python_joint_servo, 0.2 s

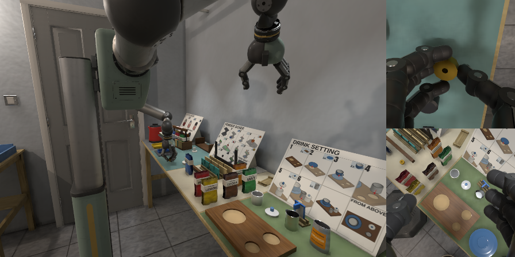R joints 110 103 -77 120 -83 29 162, 415 -423 1321, 45 45 -77, 71 -71 0, 79, tips 0 -49 145, 23 47 146, 0 47 147, -23 48 147. L joints 12 60 -46 107 -65 -38 107, 351 332 839, 5 0 -100, -99 11 -5, 22, tips 0 15 143, 23 -8 144, 0 -24 148, -23 -7 143. Torso joints 905. Base. Camera -33 -860 1296, 42 89 -19, 90 -43 -1
right.servo_j([1.929, 1.792, -1.339, 2.091, -1.450, 0.509, 2.836])
right.gripper.move(0.079)
right.move_thumb(0.000, -0.049, 0.145)
right.move_index(0.023, 0.047, 0.146)
right.move_middle(0.000, 0.047, 0.147)
right.move_ring(-0.023, 0.048, 0.147)
left.servo_j([0.218, 1.041, -0.801, 1.871, -1.138, -0.671, 1.875])
left.gripper.move(0.022)
left.move_thumb(0.000, 0.015, 0.143)
left.move_index(0.023, -0.008, 0.144)
left.move_middle(0.000, -0.024, 0.148)
left.move_ring(-0.023, -0.007, 0.143)
torso.move(0.905)
base.move(0.000, 0.000, 0.000)

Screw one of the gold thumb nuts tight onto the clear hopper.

right.servo_j([1.929, 1.793, -1.339, 2.092, -1.450, 0.509, 2.836])
right.move_ring(-0.023, 0.047, 0.147)
left.servo_j([0.250, 1.080, -0.770, 1.960, -1.249, -0.645, 1.987])
left.gripper.move(0.007)
left.move_thumb(0.000, 0.009, 0.141)
left.move_index(0.023, -0.010, 0.145)
left.move_middle(0.000, -0.007, 0.143)
left.move_ring(-0.023, -0.009, 0.144)
base.move(0.000, 0.000, 0.001)
